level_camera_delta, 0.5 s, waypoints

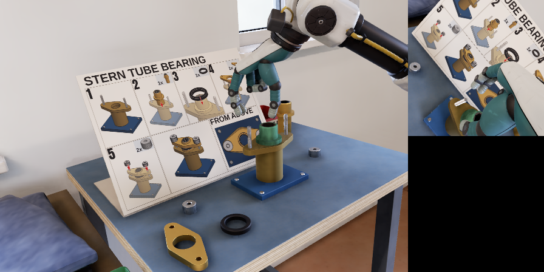R 84 203 680, -1 100 0, -81 0 59, 54, tips 15 13 125, 24 81 126, 7 81 125, -10 41 66, -21 39 59. Base. Camera 383, -3 34 94, 100 9 0

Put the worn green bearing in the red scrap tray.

R524513535500560499501t500500500i499500500m500501500r500500500l500500499 B500500500
